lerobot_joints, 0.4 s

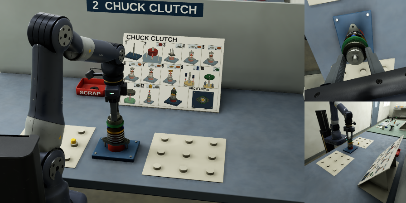R joints 25 21 94 0 65 -116, 419 -164 153, 0 0 -100, 100 3 0, 41. Torso joints 491. Base. Camera -1091 -385 1012, 88 5 -47, 6 -100 0
{"j1.pos": 24.6, "j2.pos": 20.8, "j3.pos": 93.8, "j4.pos": -0.1, "j5.pos": 65.4, "j6.pos": -116.2, "grip.pos": 37, "t1.pos": 490.6, "forward.pos": 0.0, "left.pos": 0.0, "turn_left.pos": 0.0}

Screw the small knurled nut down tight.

{"j1.pos": 24.5, "j2.pos": 20.8, "j3.pos": 93.9, "j4.pos": -0.1, "j5.pos": 65.4, "j6.pos": -121.4, "grip.pos": 18, "t1.pos": 490.6, "forward.pos": 0.0, "left.pos": -0.1, "turn_left.pos": 0.0}
